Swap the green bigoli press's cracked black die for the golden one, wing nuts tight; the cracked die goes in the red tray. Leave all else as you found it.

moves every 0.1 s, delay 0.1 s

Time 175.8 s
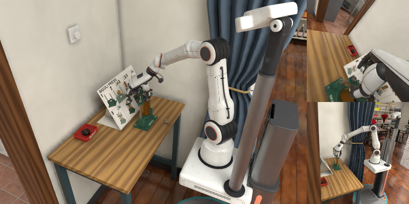C534 R479706562497599514401499490048t523518676i521614678m509562605r486557592l469556583e564598485

R495499497t499500500
R495499496r500500501
R494500493
R493500490
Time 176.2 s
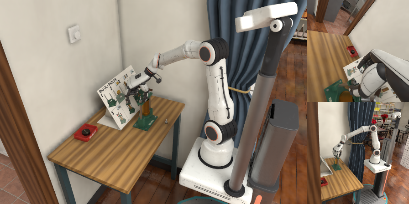C534 R476706561497599514401499490048t522519676i521615678m509562605r486557594l469555585e563598485

R490500488
R486499490
R483499496t499501500
R482499504
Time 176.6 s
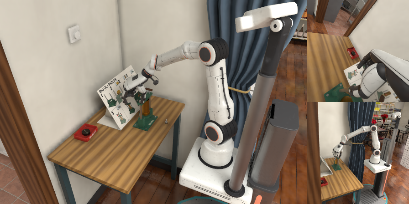C534 R471706557498599514401499490052t521515676i521614678m509562605r486557594l469555585e561599485

R486500511t499505501
R492500517
R499500518t495504500
R504499515t495503499
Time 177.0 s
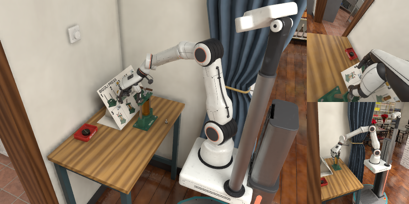C534 R466706560498599513400499490049t525518677i521614678m509562605r486557594l469555585e558600488

R505499508t494500499
R504499503
Rt496496500
Rt497495500
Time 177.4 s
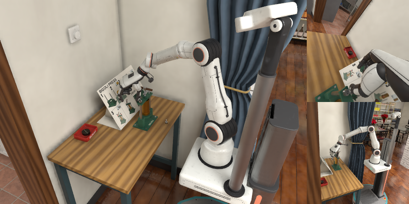C534 R467706564497599513401499490044t521523676i521614678m509562605r486557594l469555585e558601490

Rt498494500
Rt498494500
Rt499494500
Rt499494500
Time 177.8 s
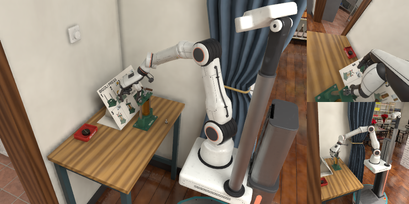C534 R467706564497599513401499490046t520520676i521614678m509562605r486557594l469555585e558601490

hold
Rt500495500
Rt500495500
R506499503
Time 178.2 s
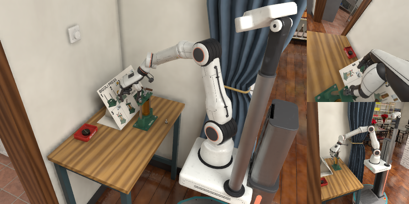C534 R466706564497599514401499490048t520519676i521614678m509562605r486557594l469555585e558601490

R512499508t500495500
R518500507t500495500
R521500500
R519500491
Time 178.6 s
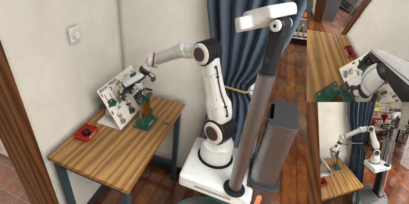C534 R471706567497599514401499490050t520517676i521614678m509562605r486557594l469555585e560600490

R513500484t502497500
R504499481
R497499480t503501500
R489499484
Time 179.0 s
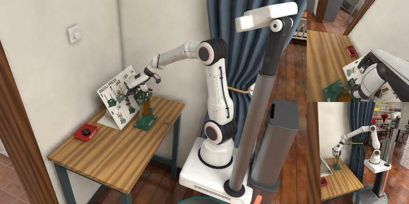C534 R475706560497599514401498490054t519513676i521614678m509562605r486557594l469555585e563598485

R484499489t504504501
R482499497t504506501
R483500505t503508500
R487500512t500509500
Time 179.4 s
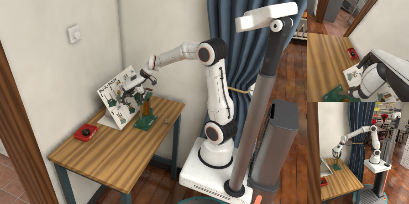C534 R469706557498599513401499490054t524513677i521614678m509562605r486557594l469555585e560599486

R492500518t497508499
R501499520t495506500
R509499518
R516500513t493500500
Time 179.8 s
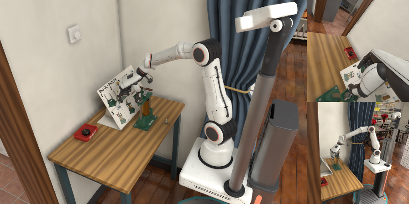C534 R466706564498599513400499490043t526523677i521614678m509562605r486557594l469555585e558601491

R520500507t494496500
R521500498t495494500
R519500490t498492500
R512500484t500492500
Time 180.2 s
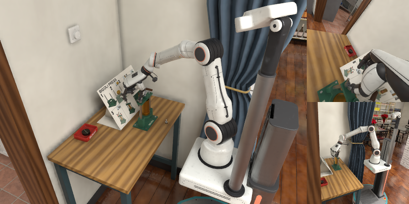C534 R474707566497599514401499490043t517523676i521614678m509562605r486557594l469555585e561600488

R504499481t502493500
R496499481t504496500
R489499484t505498500
R484499490t506501500
